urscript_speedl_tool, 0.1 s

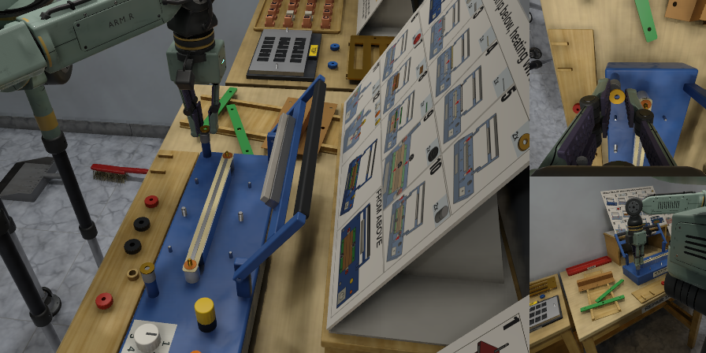R -124 524 779, 0 100 0, 99 0 -15, 17. Base. Camera 660, -2 64 77, 100 4 0

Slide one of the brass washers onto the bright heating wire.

speedl(in_tool([-0.027, 0.032, 0.000, 0.00, 0.00, 0.00]), a=5)
rq_move(226)
set_base([0.000, 0.000, 0.00])
